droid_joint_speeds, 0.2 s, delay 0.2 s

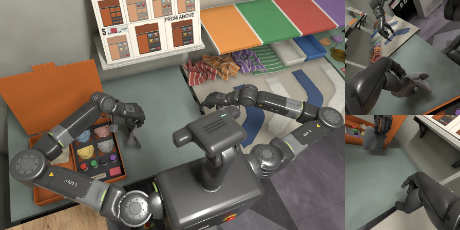R joints 84 83 -82 134 -94 46 -166, 367 -210 937, -1 17 -98, 76 64 11, 28, tips 15 17 124, 15 76 126, 6 43 74, -10 40 66, -22 40 59. L joints 107 55 -100 113 121 -58 -43, 392 131 963, 1 0 -100, 6 100 0, 0, tips 16 -41 123, 21 -56 125, 4 -56 125, -13 -51 122, -28 -52 109. Torso joints 251. Base. Camera -114 215 1901, 46 -23 -86, -34 -94 7

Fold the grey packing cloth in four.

[0.00, 0.00, 0.00, 0.00, 0.00, 0.00, 0.00, 0.71, 0.000, 0.000, 0.000, 0.000, 0.000, 0.000, 0.000, 0.000, 0.000, 0.000, 0.000, 0.000, 0.000, 0.000, 0.000, -0.14, -0.22, -0.06, 0.03, -0.22, 0.25, 0.20, 1.00, 0.000, 0.000, 0.000, 0.000, 0.000, 0.000, 0.000, 0.000, 0.000, 0.000, 0.000, 0.000, 0.000, 0.000, 0.000, 0.000, 0.000, 0.000, 0.00]
